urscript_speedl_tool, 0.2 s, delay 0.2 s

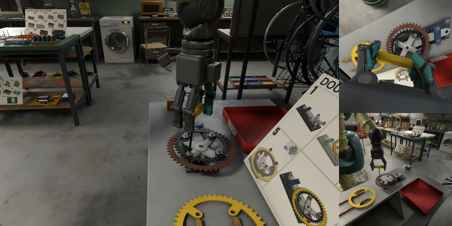R 58 253 445, 1 100 0, 57 0 82, 79. Base. Camera 1312, 0 48 87, 100 0 0

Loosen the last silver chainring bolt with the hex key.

speedl(in_tool([0.001, 0.006, -0.005, 0.02, -0.02, -1.88]), a=5)
rq_move(98)
set_base([0.000, 0.000, 0.00])
